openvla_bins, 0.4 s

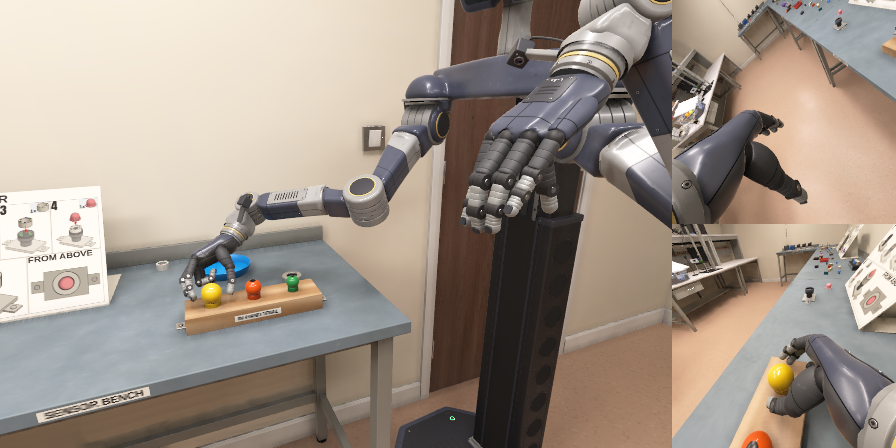R -270 146 818, 22 88 -41, -94 8 -33, 61, tips 15 9 124, 24 85 126, 7 84 125, -10 40 66, -22 39 59. L 191 -16 406, 2 96 29, 90 -14 41, 96, tips 15 12 123, 21 -106 124, 4 -106 125, -13 -107 122, -28 -104 102. Base. Camera 439, -2 -96 -29

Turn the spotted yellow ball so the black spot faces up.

128 128 128 97 135 121 162 128 128 128 128 128 128 128 128 128 128 128 128 128 128 128 128 128 128 128 128 128 255 128 128 128 128 128 128 128 128 128 128 128 128 128 128 128 128 128 128
